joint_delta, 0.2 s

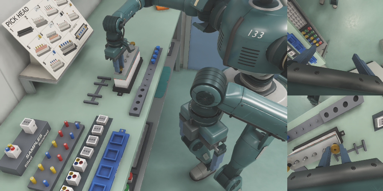R joints 76 71 -75 109 -93 93 -85, 418 -347 120, 0 0 -100, 84 54 0, 26. L joints 99 46 -77 96 -81 108 -128, 466 229 265, 0 0 -100, 0 100 0, 110. Torso joints 430. Base. Camera 745 491 822, -33 -63 -70, -86 51 -6

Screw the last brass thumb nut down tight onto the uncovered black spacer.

R499500502500499500550489 B500500500
